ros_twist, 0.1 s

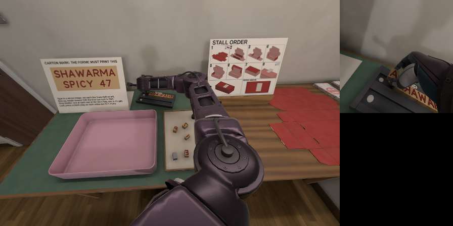R 625 -423 58, 34 -6 -94, 46 -86 22, 13, tips 12 22 104, 13 58 105, 5 38 53, -9 35 47, -18 35 43. Base. Head -49 49. Camera 102 -62 524, 43 -50 -75, -76 -65 0

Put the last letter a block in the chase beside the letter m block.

twist: {linear: {x: -0.003, y: 0.003, z: -0.034}, angular: {x: 0.00, y: 0.00, z: 0.00}}
gripper: {position: 0.000}
thumb: {thumb_x: 0.000, thumb_y: 0.000, thumb_z: 0.000}
index: {index_x: 0.000, index_y: 0.000, index_z: 0.000}
middle: {middle_x: 0.000, middle_y: 0.000, middle_z: 0.000}
ring: {ring_x: 0.000, ring_y: 0.000, ring_z: 0.000}
little: {little_x: 0.000, little_y: 0.000, little_z: 0.000}
cmd_vel: {linear: {x: 0.000, y: 0.000}, angular: {z: 0.00}}
head: {pan: 0.00, tilt: 0.00}
